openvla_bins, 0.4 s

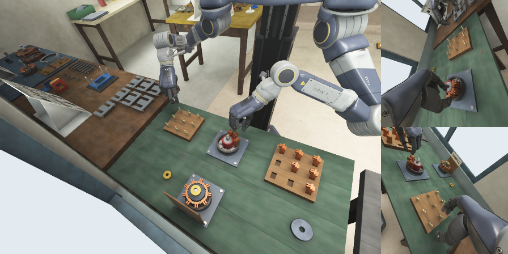R -68 -145 799, 17 62 77, -4 78 -62, 52, tips 15 14 124, 24 81 126, 6 80 125, -10 40 66, -21 39 59. L 186 4 651, 10 81 57, 99 -3 -13, 8, tips 15 -30 124, 15 -63 126, 6 -43 74, -10 -40 66, -22 -39 59. Base. Camera 1441, -17 -62 -77

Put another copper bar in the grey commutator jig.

128 128 128 128 128 128 137 128 128 128 128 128 128 128 128 128 128 128 128 128 128 128 161 148 107 134 93 83 23 128 128 128 128 128 128 128 128 128 128 128 128 128 128 128 128 128 128
